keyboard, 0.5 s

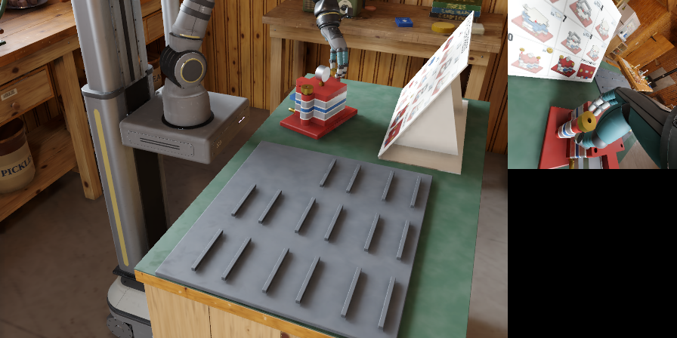R 224 529 1298, 0 100 0, 23 0 -97, 44, tips 13 11 104, 18 67 105, 3 67 105. Base. Camera 657, 0 55 84, 100 1 0

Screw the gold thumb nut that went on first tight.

> a1 f1 q39
